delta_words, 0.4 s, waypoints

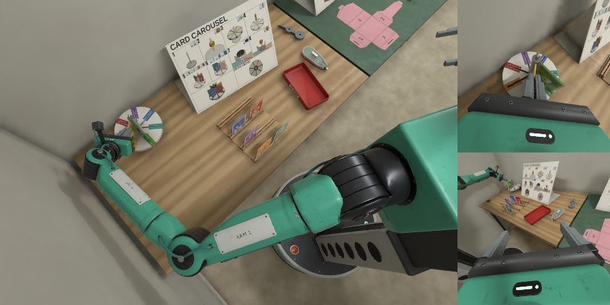R 710 730 613, -94 35 5, 7 5 100, 110. L -358 876 379, 10 63 77, 99 0 -13, 2. Base. Camera 1767, 0 95 32, 100 0 0

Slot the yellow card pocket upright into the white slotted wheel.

R right 0 tipaway 0 L right 3 near 1 ccw 6 close 2 B500500500
